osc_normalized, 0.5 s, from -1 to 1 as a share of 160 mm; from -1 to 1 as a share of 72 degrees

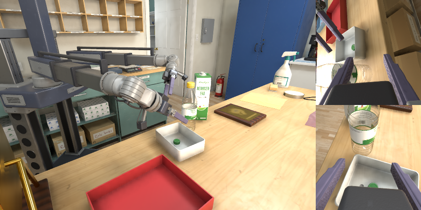R 768 -407 106, 49 60 -63, 78 -62 1, 80. L 720 -208 121, -6 -82 -57, -47 53 -71, 52. Camera 787 -986 398, -14 91 -39, 99 14 -2

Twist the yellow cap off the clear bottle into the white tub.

[-0.041, 0.072, 0.032, 0.021, -0.008, 0.011, -1.00, -0.174, -0.316, -0.043, 0.007, -0.154, -0.176, -0.30]
